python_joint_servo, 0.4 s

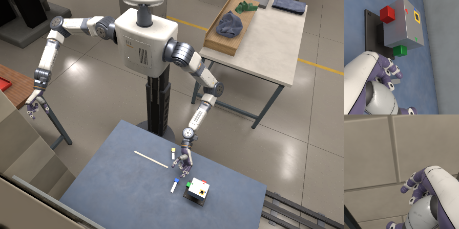R joints 3 76 -27 100 52 -12 71, 549 -403 198, 36 57 -74, 90 -43 11, 37, tips 14 11 124, 15 82 125, 6 43 74, -10 40 66, -21 39 60. L joints -28 33 -2 99 116 21 34, 458 415 91, 94 -33 -4, -27 -83 48, 37, tips 15 -11 124, 15 -82 125, 6 -44 74, -10 -40 66, -22 -39 59. Torso joints 910. Base. Camera 899 510 1224, -55 -20 -81, -43 90 6
right.servo_j([0.048, 1.324, -0.475, 1.752, 0.916, -0.207, 1.241])
right.gripper.move(0.037)
right.move_thumb(0.014, 0.011, 0.124)
right.move_index(0.015, 0.082, 0.125)
right.move_middle(0.006, 0.043, 0.074)
right.move_ring(-0.010, 0.040, 0.066)
right.move_little(-0.021, 0.039, 0.060)
left.servo_j([-0.491, 0.577, -0.033, 1.727, 2.023, 0.359, 0.594])
left.gripper.move(0.037)
left.move_thumb(0.015, -0.011, 0.124)
left.move_index(0.015, -0.082, 0.125)
left.move_middle(0.006, -0.044, 0.074)
left.move_ring(-0.010, -0.040, 0.066)
left.move_little(-0.022, -0.039, 0.059)
torso.move(0.910)
base.move(0.000, 0.000, 0.000)

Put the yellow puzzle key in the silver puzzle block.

right.servo_j([0.047, 1.325, -0.475, 1.752, 0.917, -0.206, 1.241])
right.move_thumb(0.015, 0.011, 0.124)
right.move_index(0.015, 0.083, 0.125)
right.move_middle(0.006, 0.044, 0.074)
left.servo_j([-0.525, 0.450, -0.093, 1.830, 2.036, 0.740, 0.303])
left.move_ring(-0.010, -0.040, 0.065)
left.move_little(-0.021, -0.039, 0.059)
